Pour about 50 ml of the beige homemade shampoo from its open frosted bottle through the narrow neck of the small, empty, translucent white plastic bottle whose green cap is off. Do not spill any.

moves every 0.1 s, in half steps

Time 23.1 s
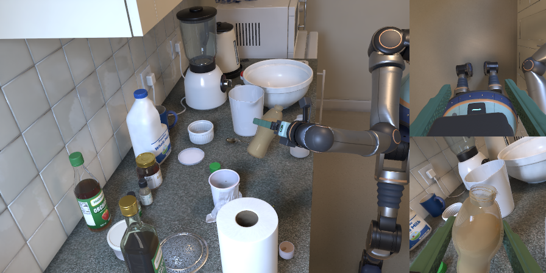C533 R530647487454530584584547529063e612657472 L661589443499600500403499525080e724563447

R502498431510474476500
R505496428510474476500
R508496431512474477500
R510496432514474478500
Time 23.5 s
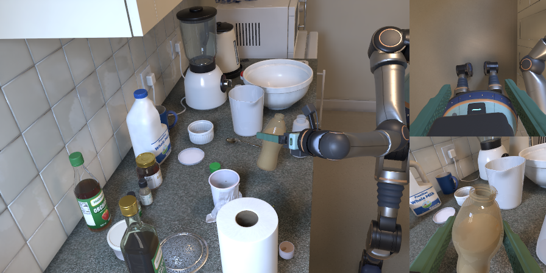C533 R531647472445533577583527548063e616652468 L661589443499600500403499525080e724563447

R509498434513474480500
R507498433513474480500
R505502437514476482500
R504510445513480486500
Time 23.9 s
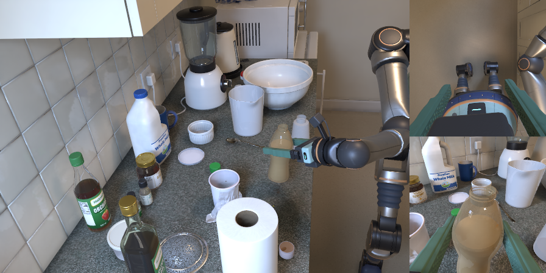C533 R533647457436534569575509566063e618648465 L661589443499600500403499525080e724563447

R501520457509484489500
R500534474506490492500
R500540489503496497500
R501532498
